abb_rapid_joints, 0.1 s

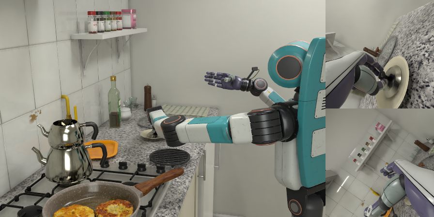R joints 50 32 -22 98 -81 36 -125, 612 -73 323, -5 98 17, 100 4 7, 93, tips 15 -10 122, 21 103 119, 4 105 123, -13 105 119, -28 101 98. L joints 78 25 -73 48 84 -25 -35, 819 150 44, 52 0 -86, -65 66 -39, 19, tips 15 -36 121, 23 -73 122, 6 -69 122, -7 -29 65, -17 -31 57. Torso joints 382. Camera -703 993 616, 83 -49 -26, -51 -86 -1
T_ROB_R: MoveAbsJ [50.2,32.4,-22.1,97.6,-80.8,35.5,-125.1], vmax, fine, tool0;
T_ROB_R: g_MoveTo 93.1;
T_ROB_R: Set_thumb [14.8,-9.7,122.0];
T_ROB_R: Set_index [21.3,103.4,119.1];
T_ROB_R: Set_middle [3.9,105.1,122.9];
T_ROB_R: Set_ring [-12.6,105.4,119.5];
T_ROB_R: Set_little [-28.4,101.5,98.4];
T_ROB_L: MoveAbsJ [77.9,25.1,-73.1,47.8,84.2,-24.6,-35.2], vmax, fine, tool0;
T_ROB_L: g_MoveTo 19.4;
T_ROB_L: Set_thumb [14.9,-36.3,121.4];
T_ROB_L: Set_index [23.2,-72.7,122.2];
T_ROB_L: Set_middle [6.2,-68.7,122.2];
T_ROB_L: Set_ring [-7.4,-28.9,64.6];
T_ROB_L: Set_little [-16.8,-31.0,56.6];
Set_torso [382.1];

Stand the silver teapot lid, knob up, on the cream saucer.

T_ROB_R: MoveAbsJ [50.3,32.4,-22.2,97.6,-80.9,35.5,-125.0], vmax, fine, tool0;
T_ROB_L: MoveAbsJ [80.6,27.3,-75.9,51.6,82.7,-25.4,-30.0], vmax, fine, tool0;
T_ROB_L: g_MoveTo 39.8;
T_ROB_L: Set_thumb [14.9,-21.5,121.3];
T_ROB_L: Set_index [23.2,-80.4,122.2];
T_ROB_L: Set_middle [6.2,-75.9,122.2];
T_ROB_L: Set_ring [-8.4,-29.4,70.7];
T_ROB_L: Set_little [-17.3,-31.0,61.7];
